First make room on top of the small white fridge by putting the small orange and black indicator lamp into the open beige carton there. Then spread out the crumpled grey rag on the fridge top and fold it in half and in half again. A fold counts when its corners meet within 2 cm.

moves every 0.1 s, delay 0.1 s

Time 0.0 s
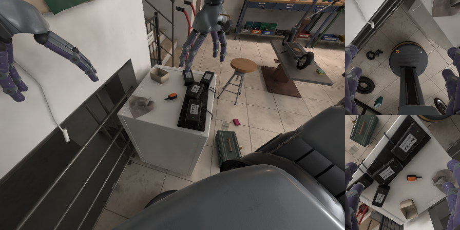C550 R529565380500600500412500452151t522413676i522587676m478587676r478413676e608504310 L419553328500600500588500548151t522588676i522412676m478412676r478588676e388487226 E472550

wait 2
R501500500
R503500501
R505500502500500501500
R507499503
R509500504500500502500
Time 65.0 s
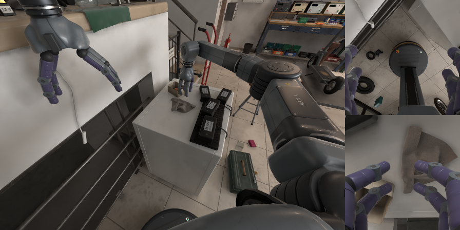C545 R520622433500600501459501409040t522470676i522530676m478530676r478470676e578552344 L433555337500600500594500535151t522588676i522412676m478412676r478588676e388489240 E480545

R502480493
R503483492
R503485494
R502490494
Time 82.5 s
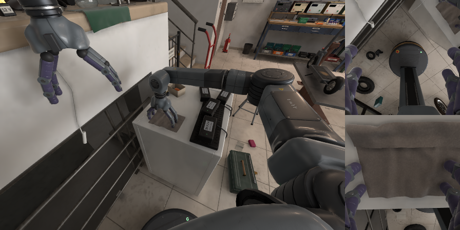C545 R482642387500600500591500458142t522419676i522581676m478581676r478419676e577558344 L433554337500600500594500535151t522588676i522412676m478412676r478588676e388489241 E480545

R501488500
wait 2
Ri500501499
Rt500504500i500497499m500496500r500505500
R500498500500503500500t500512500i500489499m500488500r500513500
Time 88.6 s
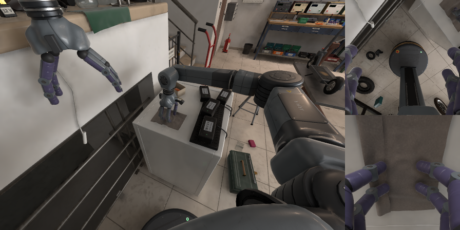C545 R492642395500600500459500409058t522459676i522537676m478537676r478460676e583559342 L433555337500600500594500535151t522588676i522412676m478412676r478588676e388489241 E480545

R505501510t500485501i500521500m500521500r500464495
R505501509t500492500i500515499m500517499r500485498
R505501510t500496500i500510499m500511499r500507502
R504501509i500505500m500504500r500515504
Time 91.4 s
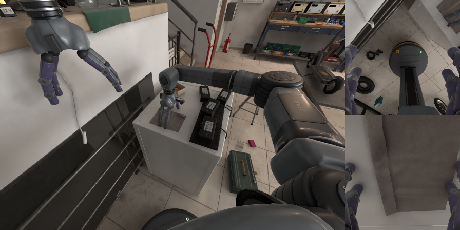C545 R493642396500600501459501409151t522410675i522595673m478591675r478413676e583559342 L433555337500600500594500535151t522588676i522412676m478412676r478588676e388489241 E480545

R498501496i500494502
R499501498m500498501
hold
Rm500498501
R500502500m500498500
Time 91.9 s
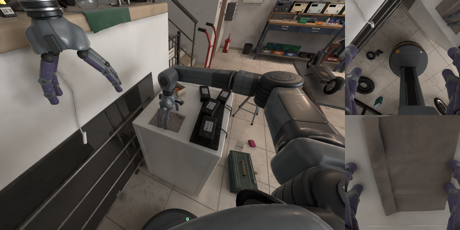C545 R492642394500600500459500409151t522412676i522588675m478588676r478413676e583559342 L433555337500600500594500535151t522588676i522412676m478412676r478588676e388489241 E480545

hold
R500501500501500499500
hold
Ri500499501m500498501
hold
R500500500500500500500m500497501
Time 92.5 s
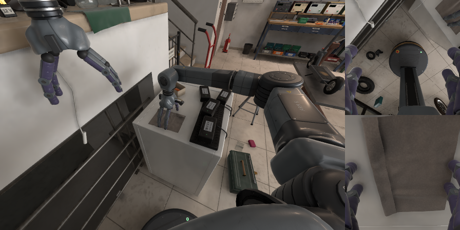C545 R492643394500600500459500409151t522412676i522588676m478588675r478413676e583559342 L433555337500600500594500535151t522588676i522412676m478412676r478588676e388489241 E480545

R500496500
R501491500501500499500m500498501
R500487500m500501500
R500486500
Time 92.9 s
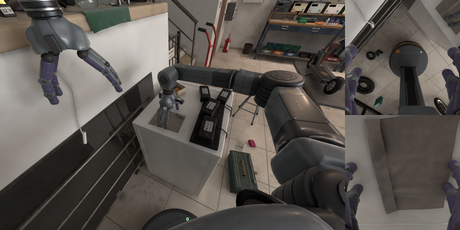C545 R492640394501600501459501409151t522412676i522587676m478586676r478413676e583559342 L433555337500600500594500535151t522588676i522412676m478412676r478588676e388489240 E480545

R500490500
hold
hold
R504499495500499500500t500502500i500499500m500499500r500502500
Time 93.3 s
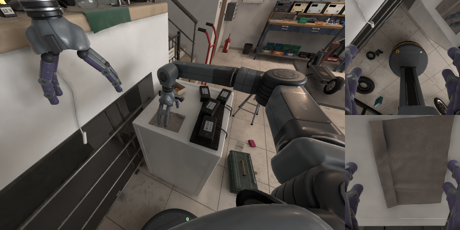C545 R492637394501600501459501409151t522412676i522587676m478587676r478413676e584557342 L433555337500600500594500535151t522588676i522412676m478412676r478588676e388489241 E480545

R508498488t500510500i500490500m500490500r500510500
R511496483500499500500t500512500i500489500m500488500r500512500
R513496481500498500500t500510499i500490499m500489499r500511499
R514497481500498500500t500507499i500490499m500490499r500511499
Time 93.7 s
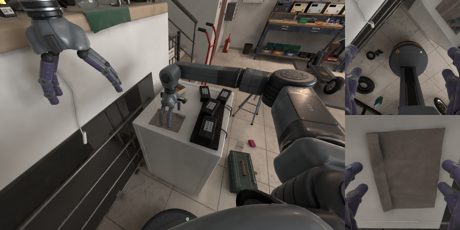C545 R496636388501600501460502408134t522423676i522577677m478576676r478424676e588557340 L433555337500600500594500535151t522588676i522412676m478412676r478588676e388489241 E480545

R513498481499498500500t500505500i500490500m500489500r500512500
R510499484499498500500t500505500i500489500m500488500r500513500
R507500488499498500500t500507500i500488500m500487500r500513500
R504500493499498500500t500508500i500489500m500488500r500513500
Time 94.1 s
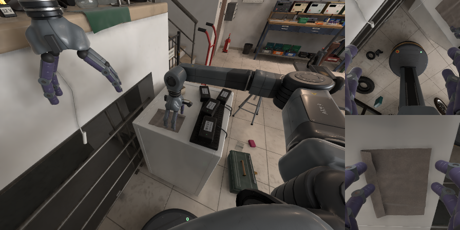C545 R501635381500600501463501407114t522431676i522564676m478562676r478439676e596557336 L433555337500600500594500535151t522588676i522412676m478412676r478588676e388489241 E480545

R502501497499498500500t500508500i500488500m500488500r500513500
R501505498t500509500i500488500m500488500r500513500
R500508499t500509500i500488500m500488500r500512500
R500506500t500510500i500488500m500489500r500505500
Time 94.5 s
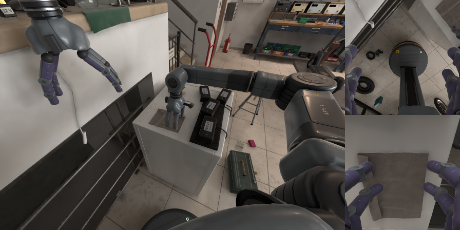C545 R502636379500600501465500406088t522442676i522550676m478547676r478454676e598557335 L433555337500600500594500535151t522588676i522412676m478412676r478588676e388489241 E480545

Rt500509500i500495500m500495500r500505500
Rt500511500i500495500m500496500
Rt500511500i500497500
Rt500503500i500492499m500492499r500507500
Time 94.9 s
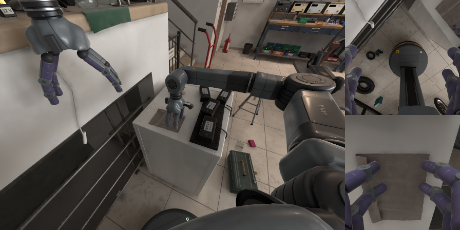C545 R502637379500600500465500406067t522455676i522541676m478540676r478460676e598557335 L433555337500600500594500535151t522588676i522412676m478412676r478588676e388489241 E480545

Rt500502500i500498500m500499500r500501500
Rt500504499i500495499m500496499r500504499
R500501499t500504500i500502500m500503500r500498500
R500502499t500502500
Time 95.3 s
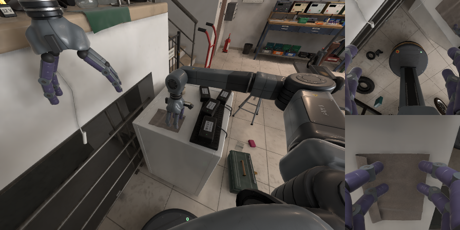C545 R502637379500600500465500406056t522461676i522536675m478535675r478464675e598557335 L433555337500600500594500535151t522588676i522412676m478412676r478588676e388489241 E480545

R500504500m500503501r500497501
R500505500
R501506499501500500500
R501505500
